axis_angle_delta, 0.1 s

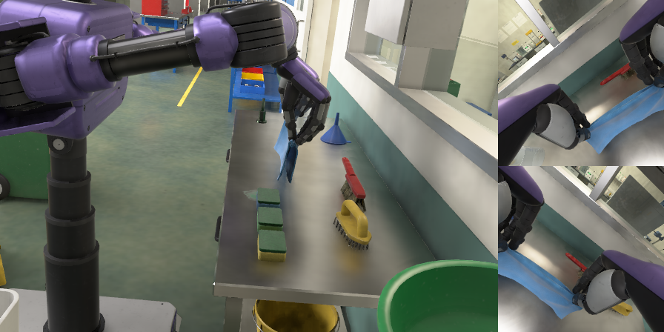R 708 80 1030, -11 -2 -99, 99 -2 -11, 0, tips 26 70 218, 37 93 221, 7 89 220, -22 88 213, -48 91 191. L 711 337 1030, -11 -2 -99, -99 1 11, 0, tips 27 -67 218, 39 -91 221, 7 -88 219, -22 -88 213, -48 -92 191. Camera 522 -1350 1462, 3 93 -36, 100 0 9

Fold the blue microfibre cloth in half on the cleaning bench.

right position: 2.1 0.0 1.9; rotation: 0.01 -1.00 0.07 7.5; gripper: 0.0; thumb: 0.2 2.4 -0.9; index: -0.2 -1.7 -0.6; middle: 0.1 -0.8 -0.4; ring: 0.0 0.0 0.0
left position: 2.2 0.0 1.9; rotation: 0.00 -1.00 0.00 8.0; thumb: 0.2 -2.7 -1.0; index: -0.3 1.7 -0.6; middle: 0.1 0.6 -0.3; ring: 0.0 0.0 0.0; little: 0.0 0.0 0.0
